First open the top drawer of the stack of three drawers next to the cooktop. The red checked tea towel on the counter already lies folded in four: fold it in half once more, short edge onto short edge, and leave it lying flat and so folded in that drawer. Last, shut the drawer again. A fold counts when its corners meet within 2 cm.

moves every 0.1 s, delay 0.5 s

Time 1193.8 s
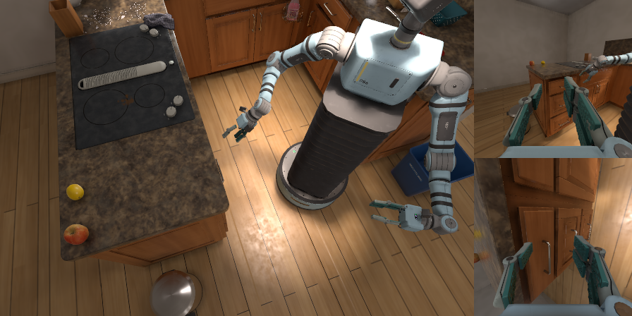C564 R492777416439577481573564523073e547724483 L626732309403500523523500597039e692724355

hold
hold
hold
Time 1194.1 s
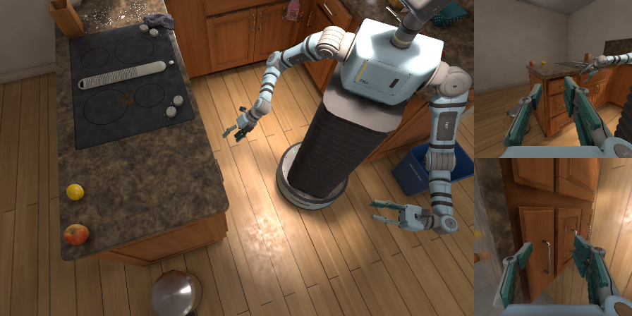C564 R492777416439577481573564523073e547724483 L626732309403500523523500597039e692724355

done
